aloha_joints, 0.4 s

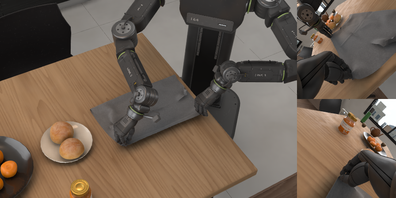R joints 78 21 -85 58 42 -74 83, 706 -188 33, 6 2 -100, 79 -62 3, 0, tips 12 30 104, 18 39 104, 3 40 105, -11 38 102, -24 40 92. L joints 73 43 -87 118 54 -58 31, 468 53 34, 3 5 -100, -65 76 2, 0, tips 13 -38 105, 17 -48 105, 3 -42 106, -11 -38 102, -23 -40 92. Torso joints 590. Camera 1754 118 1490, -65 -14 -74, -26 97 4
[1.271, 0.755, -1.514, 2.064, 0.951, -1.007, 0.533, 0.00, 0.013, -0.038, 0.105, 0.017, -0.048, 0.105, 0.003, -0.042, 0.106, -0.011, -0.038, 0.102, -0.023, -0.040, 0.092, 1.358, 0.369, -1.481, 1.017, 0.727, -1.291, 1.457, 0.00, 0.012, 0.030, 0.104, 0.018, 0.039, 0.104, 0.003, 0.040, 0.105, -0.011, 0.038, 0.102, -0.024, 0.040, 0.092, 0.590]

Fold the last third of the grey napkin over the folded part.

[1.373, 0.652, -1.541, 2.162, 0.889, -1.211, 0.573, 0.00, 0.014, -0.050, 0.101, 0.017, -0.041, 0.103, 0.004, -0.036, 0.103, -0.011, -0.039, 0.102, -0.023, -0.039, 0.092, 1.341, 0.595, -1.450, 1.380, 0.619, -1.276, 1.637, 0.00, 0.013, 0.040, 0.101, 0.017, 0.035, 0.102, 0.003, 0.039, 0.104, -0.011, 0.039, 0.102, -0.023, 0.040, 0.092, 0.590]
